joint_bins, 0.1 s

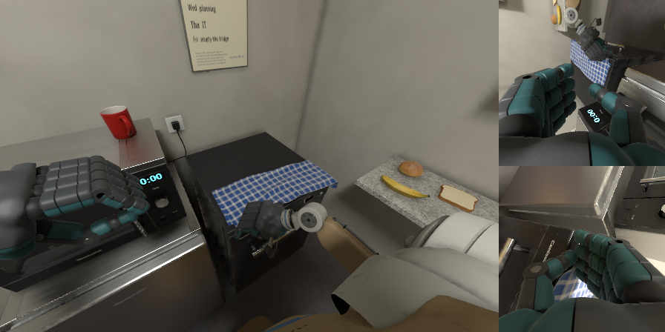R joints -20 27 127 57 -55 -36, 410 -212 26, 62 53 -57, 44 36 82, 0, tips 0 -22 177, 43 -3 181, 14 -3 181, -14 -3 181, -43 -3 181. L joints 33 33 132 93 -91 -12, 391 49 340, 8 -85 -52, -10 51 -86, 26, tips 0 27 180, 43 -24 183, 14 -24 183, -14 -24 183, -43 -24 183. Torso joints 545. Head -31 39. Camera 91 -45 604, 66 -41 -63, -52 -85 0

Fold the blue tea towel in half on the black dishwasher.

130 131 132 127 127 135 0 128 128 128 128 128 128 128 128 128 128 128 128 128 128 128 128 128 128 128 128 128 43 128 128 128 128 128 128 128 128 128 128 128 128 128 128 128 128 128 128
